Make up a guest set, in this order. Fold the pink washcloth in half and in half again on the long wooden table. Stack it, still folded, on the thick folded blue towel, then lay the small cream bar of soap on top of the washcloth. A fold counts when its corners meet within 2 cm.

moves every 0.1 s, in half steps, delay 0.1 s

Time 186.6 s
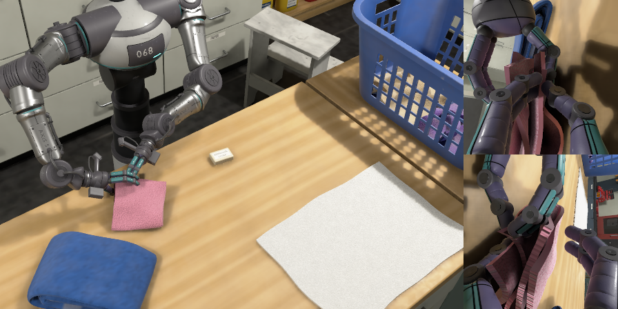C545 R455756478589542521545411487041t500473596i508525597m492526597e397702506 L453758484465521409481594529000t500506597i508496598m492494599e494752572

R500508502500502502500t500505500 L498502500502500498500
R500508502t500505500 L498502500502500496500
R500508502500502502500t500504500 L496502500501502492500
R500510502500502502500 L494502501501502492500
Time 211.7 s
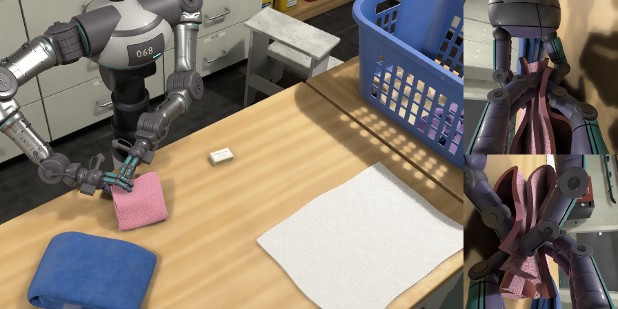C545 R454756477597519486518402488013t500480597i508504598m492504598e378713510 L450758484468518407491597522002t500507597i508494598m492492598e482759575

R500498504
hold
hold
L500500498
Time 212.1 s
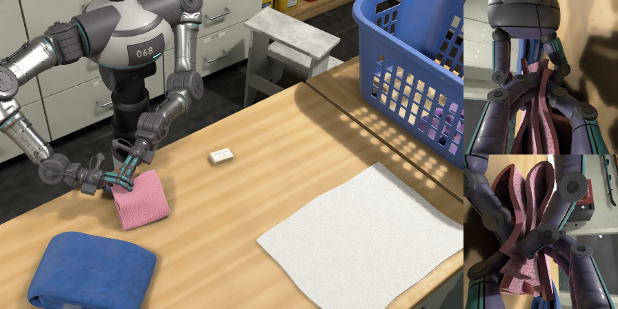C545 R454756477597519488518402489013t500480597i508504598m492504598e378713510 L450758484468518407491597522002t500507597i508494598m492492598e482759575

hold
R500498500500502500500
R500498498500504500500
R498500496500506500500
R498500496500506500500
R498498496500506500500
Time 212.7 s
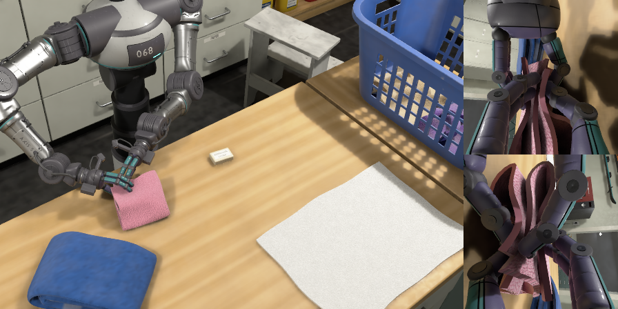C545 R453757477597519485518402488013t500480597i508504598m492504598e378714510 L450758483468518407491597522002t500507597i508494598m492492598e482759575

R500498496500504500500
hold
R500500498500502500500
hold
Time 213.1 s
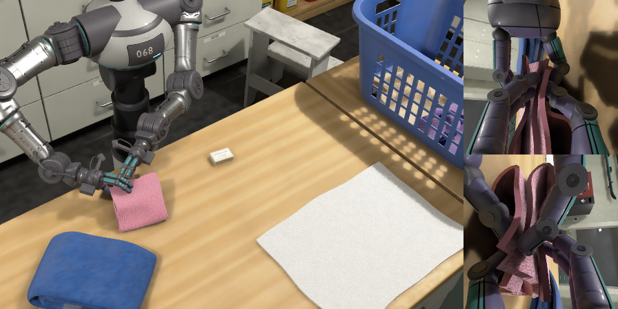C545 R453756476597519483517402488013t500480597i508504598m492504598e377714510 L450758483468518407491597522002t500507597i508494598m492492599e482758575

R500498500
hold
Rt500507499i500500499m500500499
Rt500506499i500505499m500505499
Ri500509499m500509499
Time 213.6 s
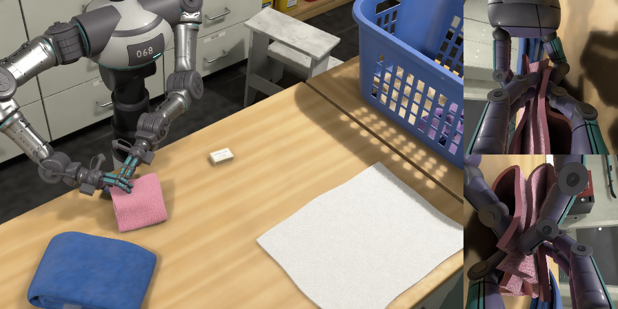C545 R453756476596519482517402488014t500480597i508506597m492506597e377714511 L450758483468518407491597522002t500507597i508494598m492491599e482758575

Rt500506499i500508499m500508499
Rt500507499m500506500
Rt500507498m500502500
Rt500507498
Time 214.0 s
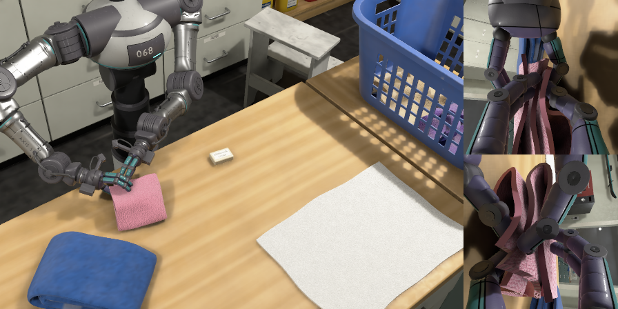C545 R453757476596519482517402488020t500482597i508513596m492513597e377714511 L450758483468518407491597522002t500507597i508494598m492491599e482759575

Rt500508498
hold
Rt500505499m500499500
Rt500503499i500499500
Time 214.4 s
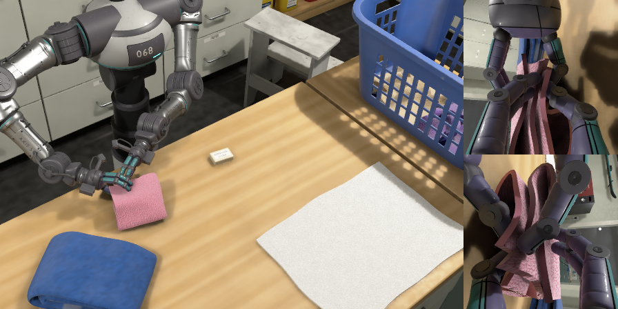C545 R453757476596519482517402488019t500484597i508514596m492513597e377714511 L450757483468518407491597522003t500507597i508494598m492491599e482759575

hold
Rm500499500
R500496502
hold
hold
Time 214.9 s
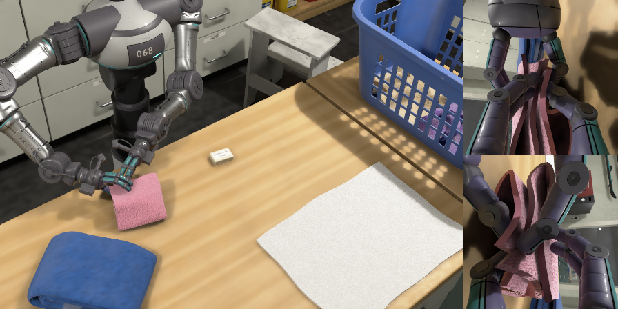C545 R453756476596519482517402488020t500482597i508513596m492513597e377714511 L450757483468518407491597522003t500507597i508494598m492491599e482759575

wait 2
Rt500507498i500498500m500498499
Rm500497499
Rt500508498
R502498502500498500500
R502498504500496500500
R502498504500496500500
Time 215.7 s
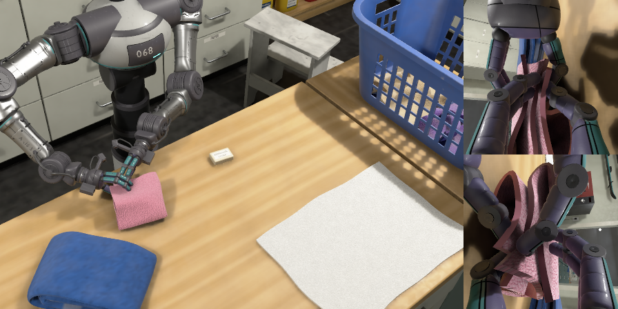C545 R454756476597519483517402488017t500483597i508511596m492511596e378714510 L450757483468518407491597522003t500507597i508494598m492491599e482759575

R504498504500496500500i500499500
R505498506
R505498506500496500500
R505498506
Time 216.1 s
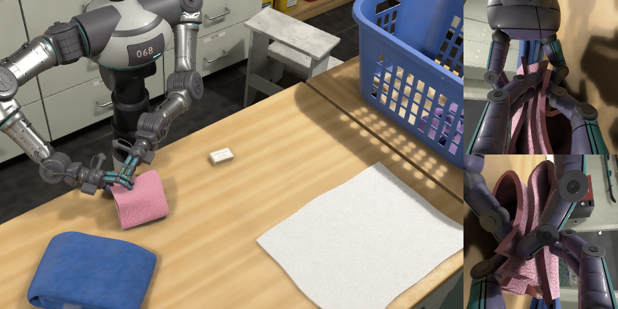C545 R454756477597519486518402489016t500483597i508510596m492511596e378713510 L450757483468518407491597522003t500507597i508494598m492491598e482759575

R505498506500496500500
R505498506500496500500
R504498504502496500500
R505498506502496500500m500498500
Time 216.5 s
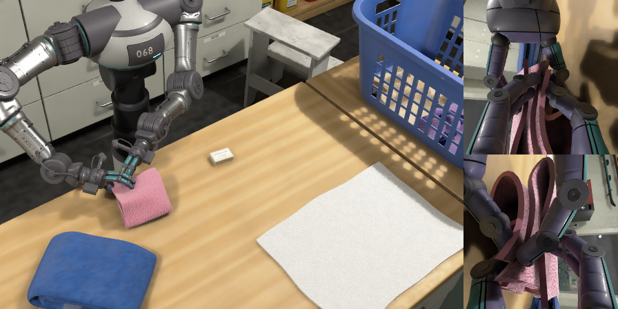C545 R455756478597519488518402489016t500483597i508510596m492511596e379713510 L450757483468518407491597522002t500507597i508494598m492491598e482759575

R505498506500496500500
R505498506t500507498
R502498504500498500500
hold
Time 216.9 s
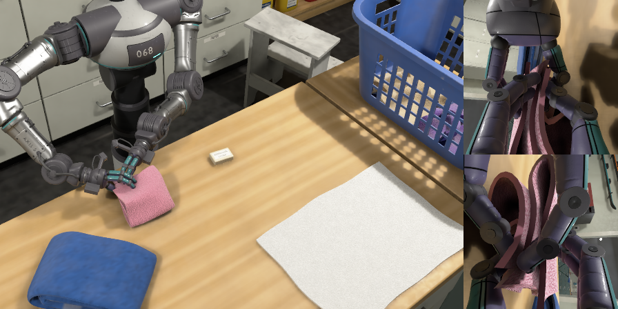C545 R455756479598519491518402489016t500483597i508510596m492510596e380713509 L450757483468518407491597522002t500507597i508494598m492491598e482759575

hold
Rt500509497i500498499m500497499 Lt500482490i500515492m500518492
Rt500514495i500495498m500494497 Lt500481489i500516491m500519491
Rt500519492i500490496m500490495
Rt500519492m500490496
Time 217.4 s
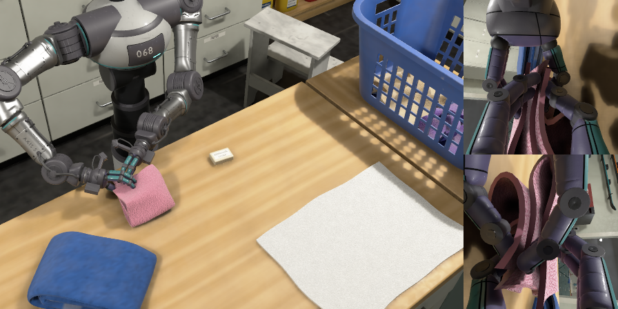C545 R455756479598519491518402489013t500485596i508509596m492509596e380713509 L450757483468518407491597522002t500507597i508495598m492491598e482759575

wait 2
Ri500491496m500490496 L498502500
R495496507500502500500 L494502503500502500500
R489496509500504500500 L487502507500504500500
R478498517500508500500t500518492 L479504514500508500500
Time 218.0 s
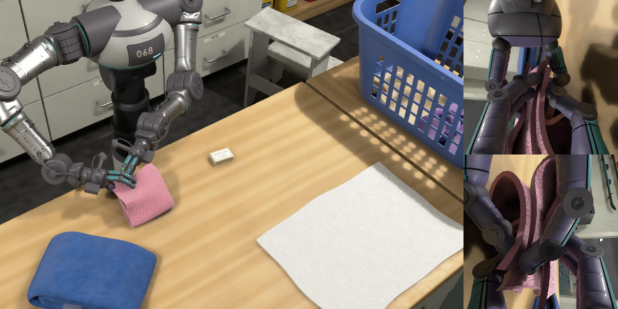C545 R455756479598519490518402489011t500486596i508508596m492508596e378713510 L450757484467518407491597522002t500507597i508494598m492491598e481759576

R468498522500512500500 L470504521502512500500
R461496526500514500500 L465502526502516500500
R457498531500516500500 L459502529500518500500
R457498533502516500500 L459504531500518500500
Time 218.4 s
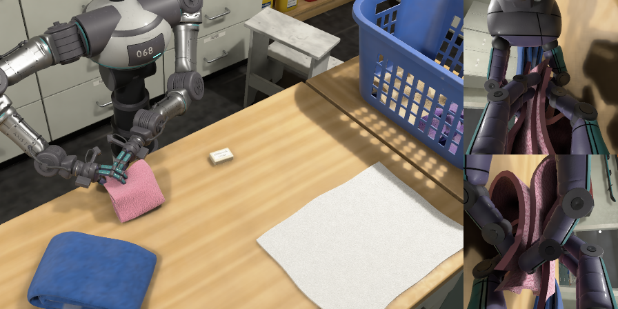C545 R446756484596519479517402488011t500486596i508508596m492508596e366717518 L442757489458518411493597523002t500507597i508494598m492491598e483761577

R457498533502516498500e436566573 L459504531502518500500
R457500529500516498500 L459504531502516500500
R457500527500516502500 L459504529500516500500
R462502524500514502500 L462508524500516500500
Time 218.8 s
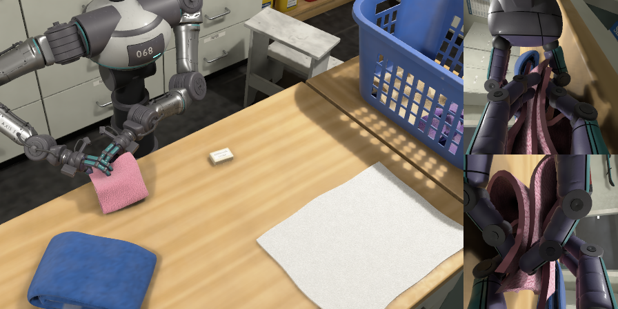C545 R438757489594519470515402486011t500487596i508508596m492508596e355728533 L434757495449518416496597523002t500507597i508495598m492491598e483762578

R466506524500514500500 L466510524502514500500
R470510521500512500500e482504540 L472514521502512500500
R476512517500508500500 L476518517500510500500
R481516512500506500500 L481522512500508500500
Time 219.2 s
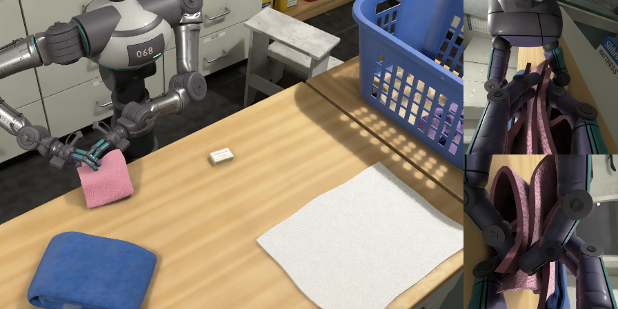C545 R430759494590519461514402484011t500487596i508508596m492508596e351729541 L427760500441518422498597524002t500507597i508495598m492491598e483762579

R487518509500506500500 L487522509
R491516507 L491520507502504500500
R494512505e500502502 L494518505
R498508502e502498496 L496514500
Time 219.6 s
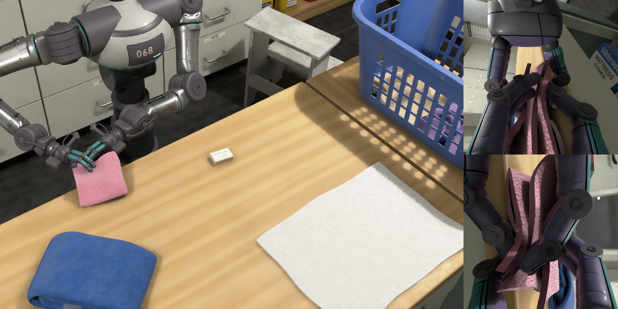C545 R428762496589519458513402484011t500487596i508508595m492508596e350731544 L425763502438518423498597524002t500507597i508495598m492491598e483763580

R500504500e501496494 L498510500
Re502498496
hold
hold
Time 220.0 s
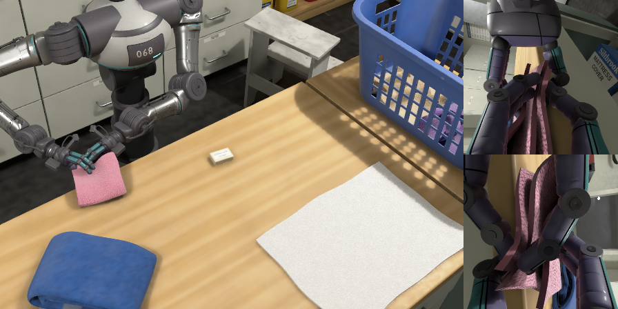C545 R428763496589519458513402484011t500486596i508508595m492508596e350731544 L425764502438518423498597524002t500507597i508495598m492491598e483763580

R500498502
R498498502t500512495i500496498m500495498
R496498502t500499499i500507501m500507500e500492498
R496498502t500489500i500516501m500516501e498488498
R496500504t500489500i500517501m500517501e498492500 Li500516492
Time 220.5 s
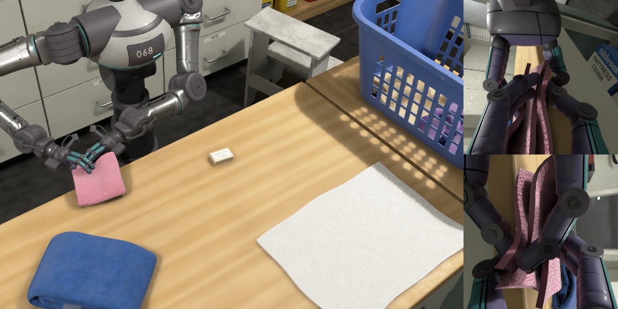C545 R428763496589519458513402484022t500480596i508514596m492514596e350730544 L425764502438518423499597524002t500507597i508495598m492491598e483763580

R494500505t500491499
R490500505t500495499i500506500m500506500
R485500508i500502500m500502500
R470500517
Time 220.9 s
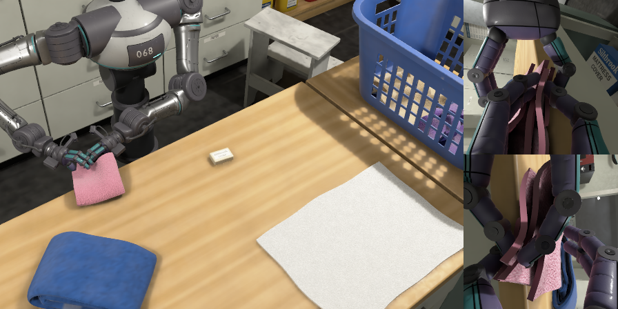C545 R426763497589519458513402484043t500471596i508525597m492526597e349728545 L425765502438518423499597524002t500507597i508495598m492492598e483763580

R458500523e487462526
R454498507498498504500t500501500e495456507
R458498484497492510500t500502500e500452484
R465496470498484516500t500503500e509450469 Le500500500
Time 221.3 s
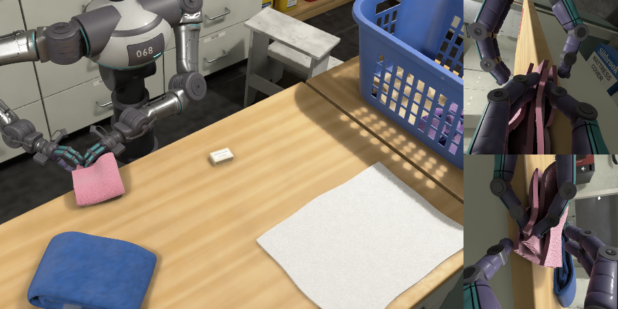C545 R418763499589521459516402485044t500471596i508525597m492526597e348719546 L425765502438518423499597524002t500507597i508494598m492492598e483763580

R470492465498480520500e518452458
R482490466498476522500e518460462
R492490467500474522500e520468462
R503490468502476518500e526470457
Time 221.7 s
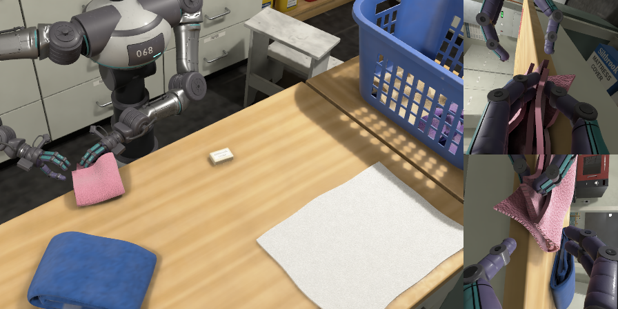C545 R412762492590534473532406490041t500473596i508525597m492526597e352710538 L425765502438518423499597524002t500507597i508494598m492492598e483763580

R511490469502480514500e531472452
R512494481501486510500e523482467
Re510494485
hold
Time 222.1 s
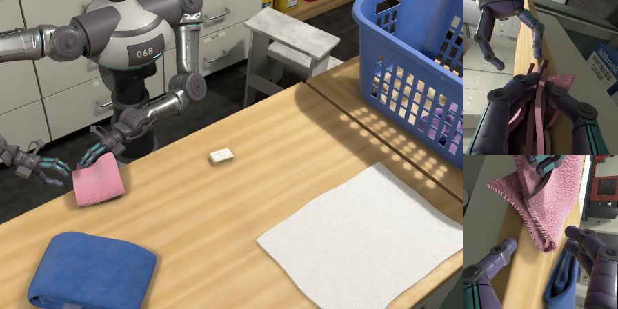C545 R414760487589542486542409493041t500473596i508525597m492526597e356706531 L425765502438518423499597524002t500507597i508494598m492492598e483763580

hold
R511500509500494500500
R522498520500488500500
R524498521500484500500
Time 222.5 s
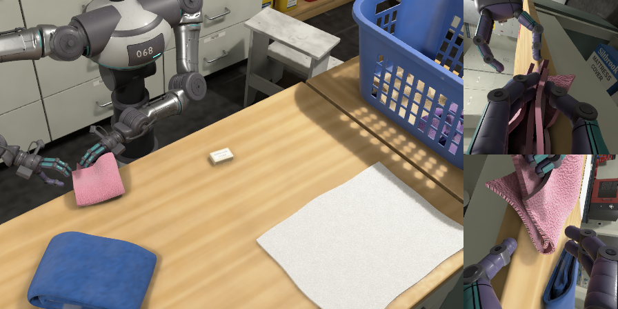C545 R415760488590542488542409495041t500473596i508525597m492526597e357706531 L425765502438518423499597524002t500507597i508494598m492492598e483763580

R522500518500484500500
R519500512500486500500
R515500508500488500500
R509500505
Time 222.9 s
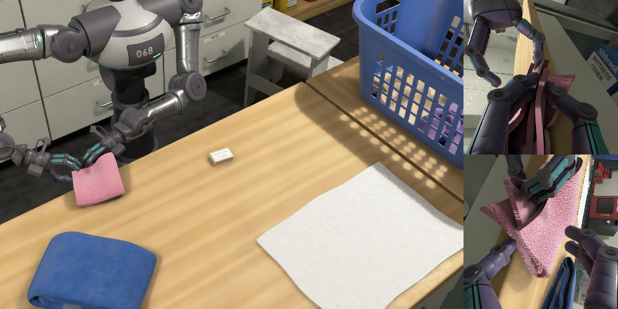C545 R420760492591542499542409500041t500473596i508525597m492526597e359705528 L425765502438518423499597524002t500507597i508494598m492492598e483763580

hold
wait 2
Rt500504501i500496500m500496500
Rt500505500i500495500m500495500
Rt500505500i500495500m500495500
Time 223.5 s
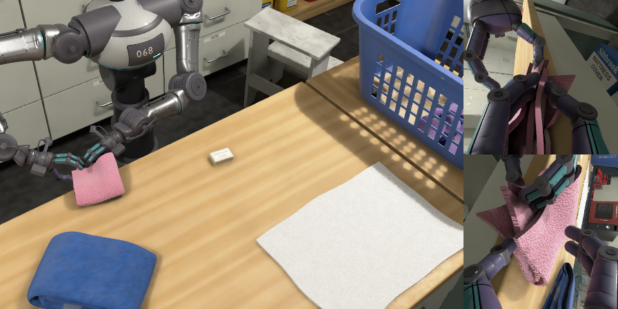C545 R421760492591542500542409500038t500475596i508524597m492524597e359705527 L425765502438518423499597524002t500507597i508494598m492492598e483763580

Rt500505500i500495500m500495500
Rt500505500i500495500m500494500
Rt500505500i500495500m500494500
Rt500505500i500495500m500494500
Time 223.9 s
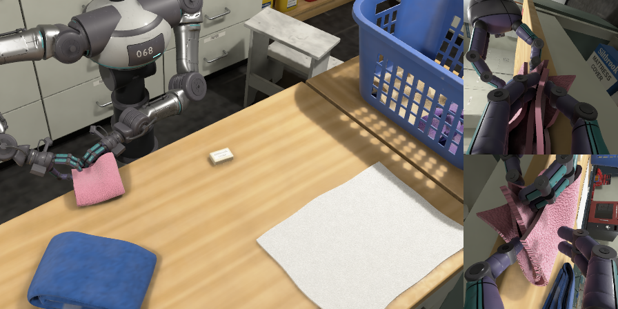C545 R420760492591542499542409500024t500482596i508517597m492517597e359705527 L425765502438518423499597524002t500507597i508494598m492492598e483763580

Rt500505500i500495500m500494500
Rt500505500i500495500m500494500
Rt500505500i500495500m500494500
Rt500505500i500495500m500494500
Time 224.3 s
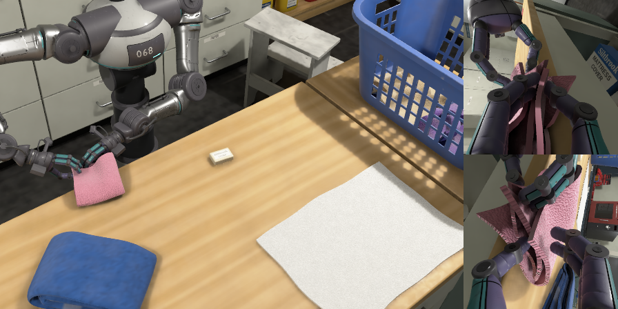C545 R420760492591542499542409500013t500487596i508512597m492511597e359705527 L425765502438518423499597524002t500507597i508494598m492492598e483763580

Rt500505500i500495500m500494500
Rt500505500i500495500m500494499
Rt500506500i500495500m500493499
Rt500507499i500495500m500492499
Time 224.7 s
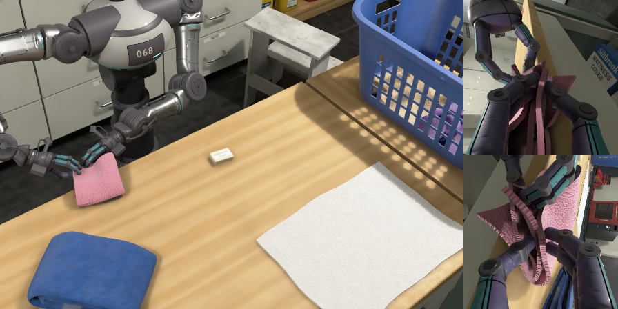C545 R420760492591542500542409500006t500490597i508507597m492507598e359705527 L425765502438518423499597524002t500507597i508494598m492492598e483763580

Rt500503499i500494500
Ri500493499m500490498
Ri500492499
Rt500509496i500495497m500492496
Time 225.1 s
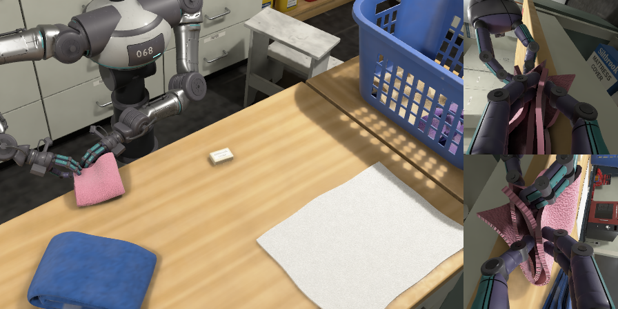C545 R420760492591542499542409500005t500488598i508503599m492504599e359705527 L425765502438518423499597524002t500507597i508494598m492492598e483763580

Rt500516494i500491495m500489494
Rt500521491i500488493m500485492
Rt500520490i500487493m500484492
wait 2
R500498498t500516493i500489495m500487494
Rt500514494i500491496m500489494
R498496496t500512495i500493497m500490495
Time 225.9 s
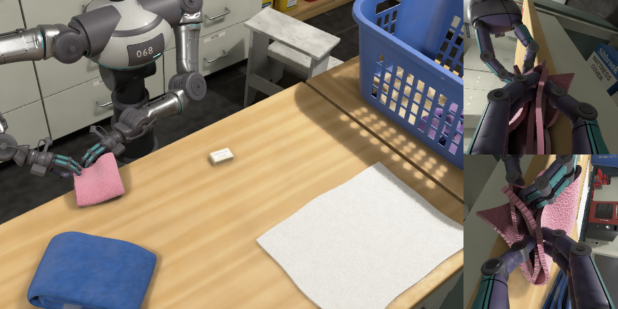C545 R420760492591542500542409500003t500490598i508504598m492505599e359705527 L425765502438518423499597524002t500507597i508494598m492492598e483763580

R497496494t500511496m500490496
R497494490t500510496i500494497m500491496
R497494490 Li500517491
R497494490t500509497i500495498
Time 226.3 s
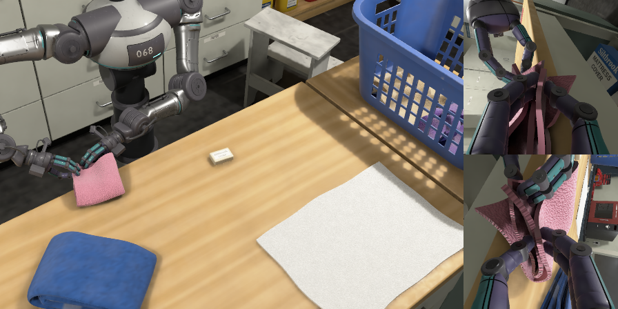C545 R420759490591542499542409500004t500490598i508505598m492505599e360705527 L425765502438518423499597524001t500506597i508497597m492492598e483763580

R497496492m500492497
Rt500508497
hold
hold
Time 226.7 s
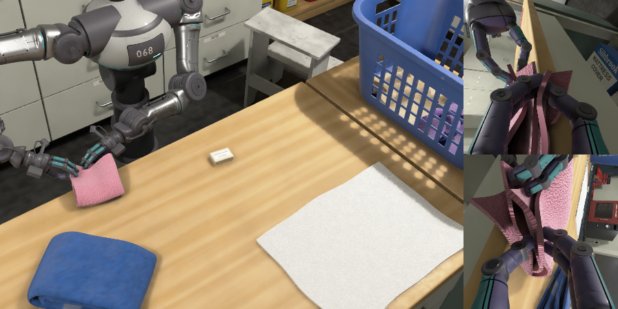C545 R419759489591542500542409500004t500490598i508505598m492505599e360705527 L425765502438518423499597524000t500506597i508498597m492492598e483763580

Rm500493497
Rt500512495i500491496m500490495 Lt500484491i500511494m500516493
Rt500518492i500487494m500485493 L500498500t500493495i500502497m500508496
R500502500t500522488i500484491m500482490 Lt500504498i500493499m500498498
R500504500 L500496500t500508500i500490500m500495499
R500506502 Lt500508500i500490500m500495499
R503506506 L500496500m500496499
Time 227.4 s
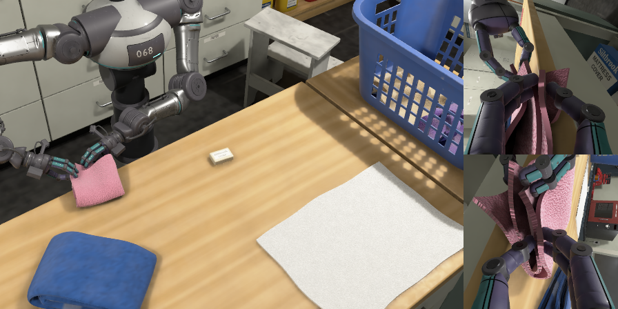C545 R419760489591542500542409500002t500491598i508504598m492504599e360705526 L425764502438518424499597524013t500513596i508489596m492488597e483763579

R505506510 Lt500502500i500497500
R507506511 Lm500499500
R507504511 Lt500498500m500501500
R507502509 Lt500492498i500505499m500506499
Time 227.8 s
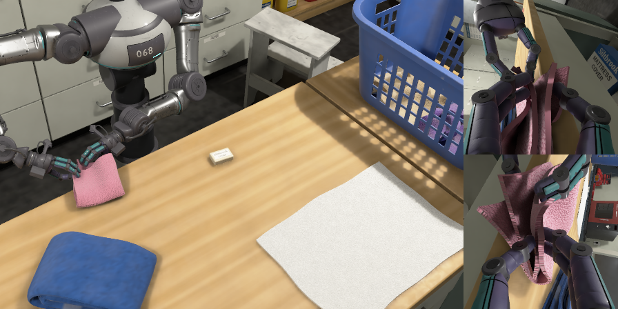C545 R421761491591542499542409500002t500491597i508504597m492504599e360706527 L425764502438518424499597524016t500514596i508487596m492487596e483763579

R505502508 Lt500486495i500510497m500511497
R503500506 Lt500487494i500510496m500511496
R502500504 Lt500494498i500506499m500506499
Lt500498500i500501501m500504500
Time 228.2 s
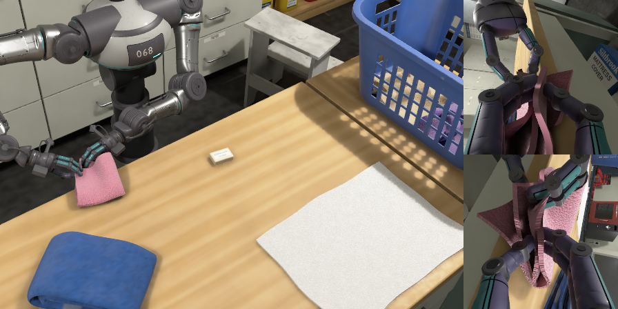C545 R421761492591542499542409500002t500491597i508504597m492504599e360705527 L425764502438518423499597524002t500506594i508494594m492491595e483763579

R500500502 Lt500499500i500499501m500502500
Lt500499500i500499501
Lt500499500
Lt500500501i500499501m500501500
Lt500502501i500497501m500499500
L502500502t500508501i500492501m500494501
Lt500512500i500488501m500490500
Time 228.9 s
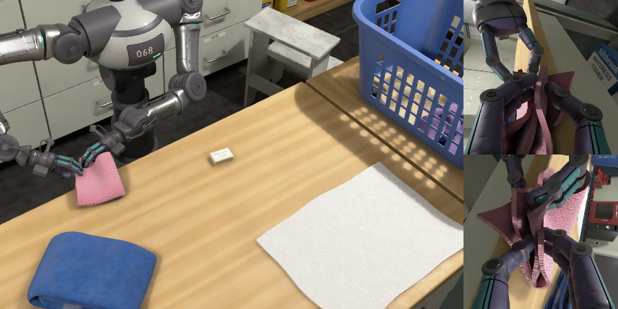C545 R421761492591542499542409500002t500491597i508504597m492504599e360705527 L425764502438518423499597524012t500512596i508489596m492488597e483763580

Lt500511500i500489500m500490500
L498498500i500490500
Li500492500m500497500
Lt500501500i500493500
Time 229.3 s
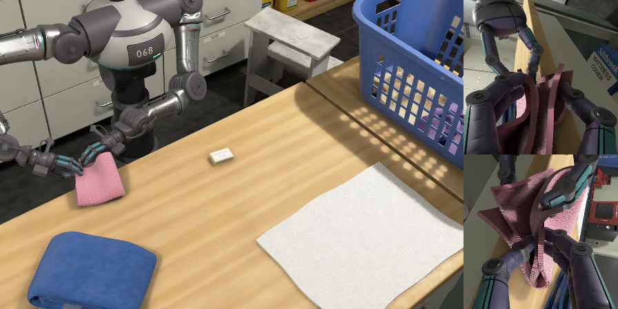C545 R421761493591542500542409500002t500491597i508504597m492504599e360705527 L425764502438518424499597524029t500521596i508480596m492480597e483763580

hold
Li500497501
L502498502
L502500504i500499501
L505500506i500500501
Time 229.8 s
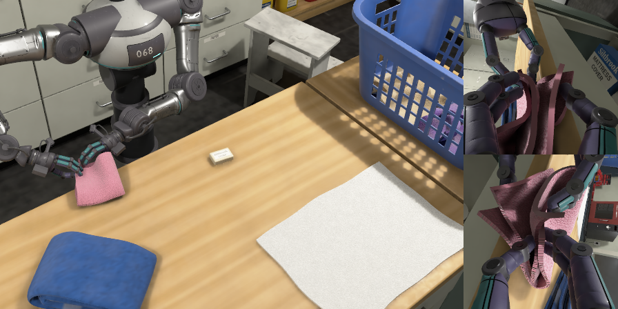C545 R421761492591542500542409500002t500491597i508504597m492504599e360705527 L425764502438518423499597524031t500521596i508477597m492480597e483763580

L510498517i500501500
L515498531i500503500
L522500532500500498500
L523498528500500496500
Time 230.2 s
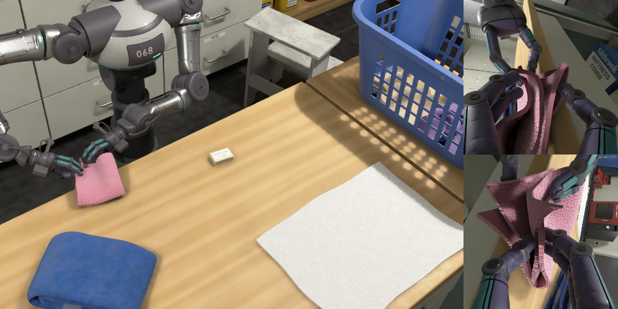C545 R421761493591542500542409500002t500491597i508504597m492504599e360705527 L427764506438518423499597524031t500521596i508478597m492480597e487766584

L524490518503498490500
L523482510504496481500e510500501
L522476502505496473500e507490487
L520474496507496469500
